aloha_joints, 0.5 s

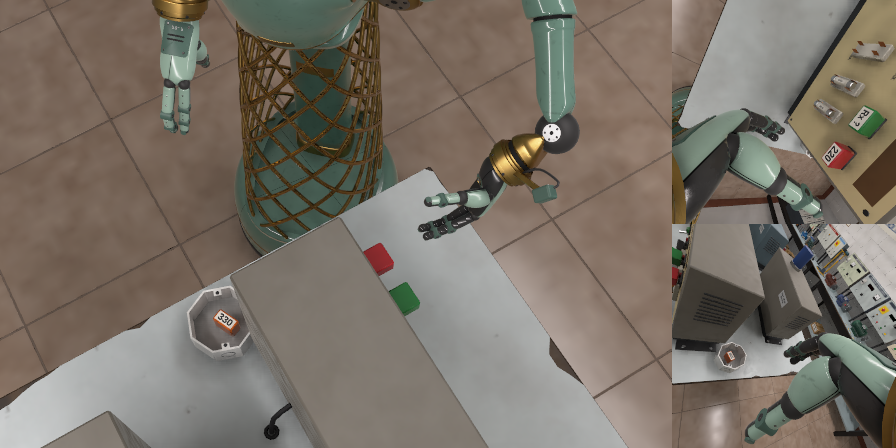R joints 170 1 45 80 -34 -67 49, 380 -15 1140, 0 0 -100, 100 0 0, 81, tips 13 -10 103, 18 89 104, 3 90 105. L joints 169 50 -25 90 18 -59 72, 411 310 1003, 56 -83 -1, -3 -3 100, 81, tips 13 9 104, 18 -87 105, 3 -88 105. Torso joints 622. Camera 933 344 2152, -38 -12 -92, -26 97 -2
[2.945, 0.873, -0.435, 1.567, 0.311, -1.032, 1.250, 1.00, 0.013, 0.009, 0.104, 0.018, -0.087, 0.105, 0.003, -0.088, 0.105, 2.972, 0.013, 0.777, 1.404, -0.596, -1.168, 0.849, 1.00, 0.013, -0.010, 0.103, 0.018, 0.089, 0.104, 0.003, 0.090, 0.105, 0.622]

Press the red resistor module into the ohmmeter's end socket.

[2.976, 0.849, -0.497, 1.585, 0.349, -1.052, 1.204, 1.00, 0.013, 0.011, 0.104, 0.018, -0.089, 0.104, 0.003, -0.089, 0.105, 2.972, 0.012, 0.777, 1.403, -0.596, -1.168, 0.849, 1.00, 0.013, -0.010, 0.103, 0.018, 0.089, 0.104, 0.003, 0.090, 0.105, 0.622]
